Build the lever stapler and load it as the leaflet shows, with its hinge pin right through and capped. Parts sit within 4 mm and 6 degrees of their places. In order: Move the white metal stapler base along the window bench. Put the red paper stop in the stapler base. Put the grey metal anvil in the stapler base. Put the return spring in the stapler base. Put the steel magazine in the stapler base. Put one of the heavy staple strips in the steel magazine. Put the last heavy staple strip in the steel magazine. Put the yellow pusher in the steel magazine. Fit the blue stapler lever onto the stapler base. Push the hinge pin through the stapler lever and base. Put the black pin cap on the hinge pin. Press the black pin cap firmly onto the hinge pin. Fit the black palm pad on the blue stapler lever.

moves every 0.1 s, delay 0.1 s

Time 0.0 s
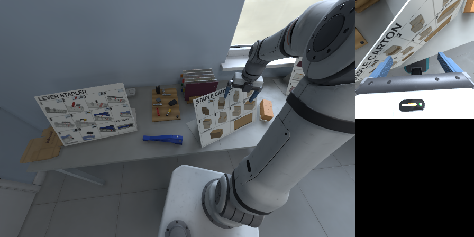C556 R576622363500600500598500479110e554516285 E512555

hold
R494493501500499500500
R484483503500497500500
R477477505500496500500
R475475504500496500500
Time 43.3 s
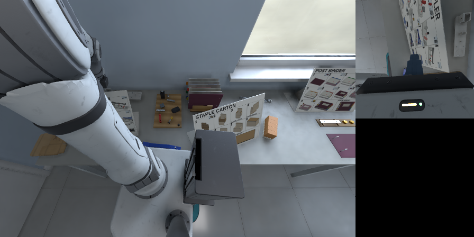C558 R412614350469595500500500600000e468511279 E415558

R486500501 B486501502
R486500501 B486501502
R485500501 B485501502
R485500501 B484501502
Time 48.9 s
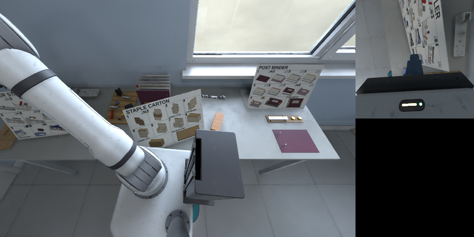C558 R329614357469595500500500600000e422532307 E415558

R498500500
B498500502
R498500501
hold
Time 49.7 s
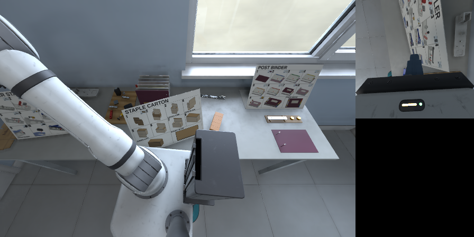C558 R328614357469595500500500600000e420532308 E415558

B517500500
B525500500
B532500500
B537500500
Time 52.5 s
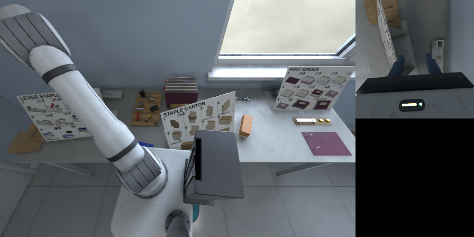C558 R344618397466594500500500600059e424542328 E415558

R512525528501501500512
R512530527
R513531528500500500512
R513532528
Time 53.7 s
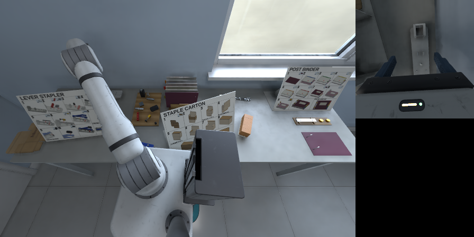C558 R355666426466594500501500600092e422574352 E415558

R499543508
R499527504
R500509501500500500497
hold
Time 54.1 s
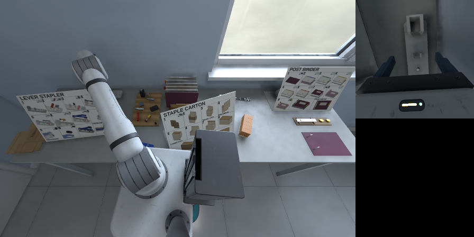C558 R355676427466594500500500600096e420583355 E415558

hold
hold
hold
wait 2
R501512502500501500503
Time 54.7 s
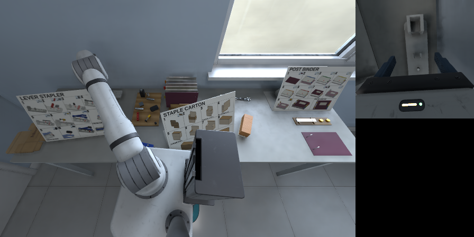C558 R355675427466594500500500600094e420583355 E415558

R501524504500501501496
R502531505
R502528504501500500500
R501524502
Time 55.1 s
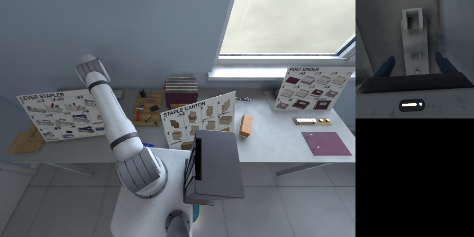C558 R356685429466594500501500600090e420592357 E415558

R500521502
R500520501
R501518500
R500510500
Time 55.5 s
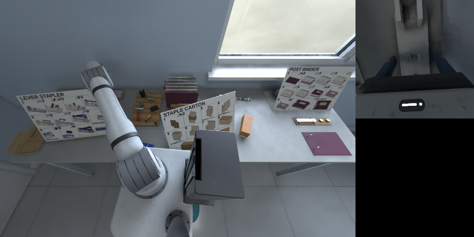C558 R356695429466594501501500600090e419598358 E415558

hold
R500500500
hold
R501500500500500500460
R501500500500500500460
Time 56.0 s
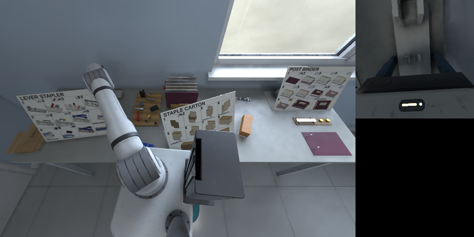C558 R356697429466594501501499600090e419599358 E415558

R500499500500500500460
R500499500500500500460
R500500500500500500460
R500499501500501500490
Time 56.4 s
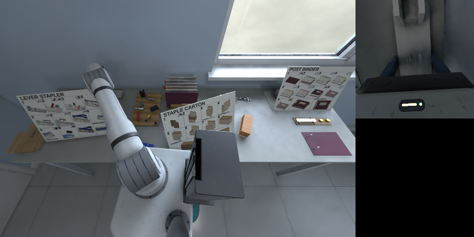C558 R356697429466594501501500600076e419599358 E415558

R500499501500501500490
R500499501500501500490
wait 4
R500497500
R500494500
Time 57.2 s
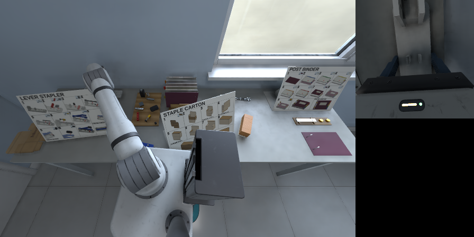C558 R356697429466594501501500600076e419599358 E415558

R500491499
R500488499
R500486499
R501486499
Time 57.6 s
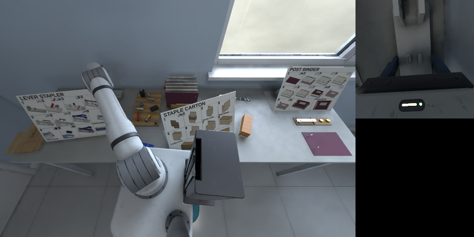C558 R356694428467594501502500600076e419596357 E415558

R502484498
R501485498
R501490499
R501495499
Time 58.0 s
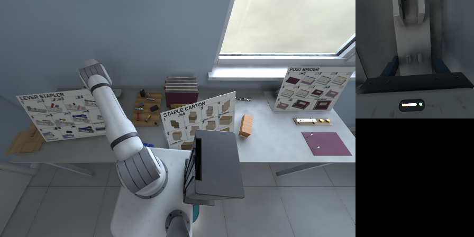C558 R356690428466594501502500600076e420593357 E415558

hold
hold
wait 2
R501495500
R501494500
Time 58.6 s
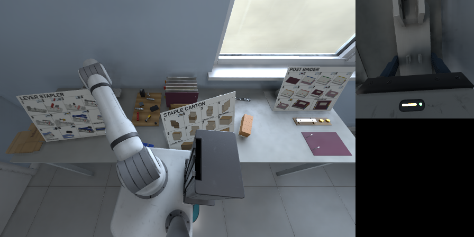C558 R356690428466594501502500600076e420593357 E415558

hold
hold
R501496499
hold
R502494499
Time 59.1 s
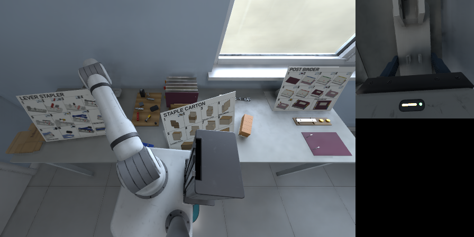C558 R356690428466594501502500600076e420592357 E415558

R503491499501499501500
R506486498
R509481496500500501500
R514477495500501501500
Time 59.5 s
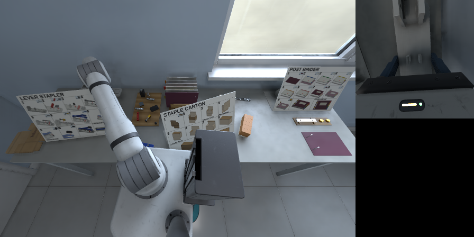C558 R358686427466594501501499600076e421587356 E415558

R519475493500502500500
R525474491500502500500
R530474489500503501500
R535477487500505501500
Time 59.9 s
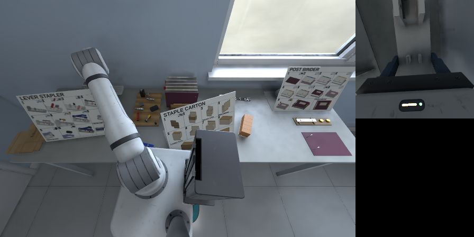C558 R368677423465594503505499600076e427572353 E415558

R536480487500506500500
R535483487500507500500
R534486488500508500500
R532488488499510500500
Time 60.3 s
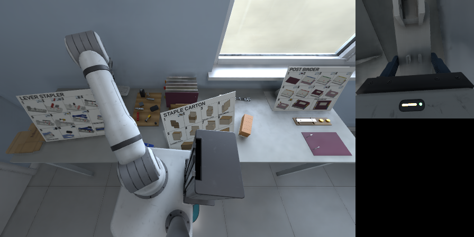C558 R383671418465594507516499599076e435557349 E415558

R528489487499512500500
R524492487500514500500
R522494488500515500500
R522494489500516500500
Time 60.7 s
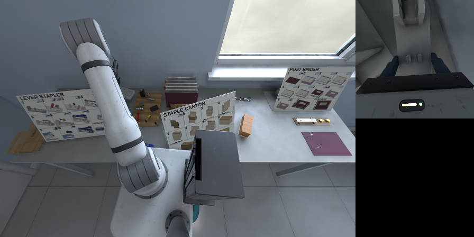C558 R394669413468594513536499593076e440549345 E415558

R521494489500516500500
R521495488500516501500
R521496488500516501500
R522496489499516500500
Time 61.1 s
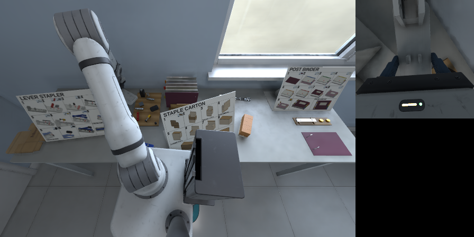C558 R403669408471593521559500581076e443543340 E415558

R521495489499516500500
R520495489500516500500
R520495487500516500500
R518495485500516500500
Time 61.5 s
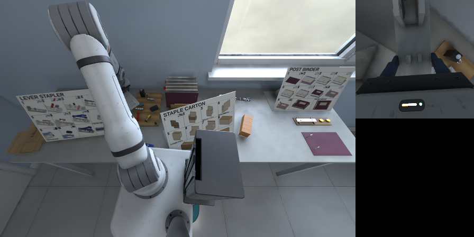C558 R412668404478594527577500564076e446538336 E415558

R516495483500516500500
R513496481500515500500
R510496481500514500500
R508496481500513500500
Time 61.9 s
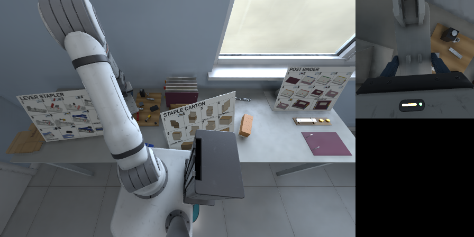C558 R418668396485594531590500544076e446534332 E415558

R505496483500511500500
R503496484500509500500
R503497485500508500500
R503497485501508500500
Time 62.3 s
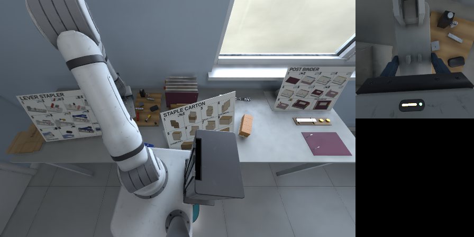C558 R420668389490594532595500530076e446532328 E415558

R503497483501510500500
R504497480500511500500
R504497479501511501500
R505497476501513501500
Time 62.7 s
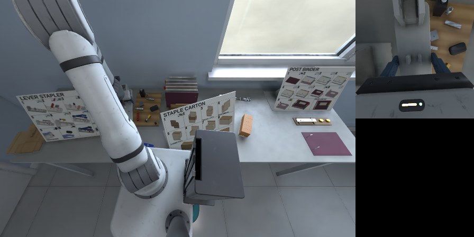C558 R421667381495594535599501513076e444530324 E415558

R506498472500515500500
R506498471500515500500
R505497473500514500500
R505498478500512500500
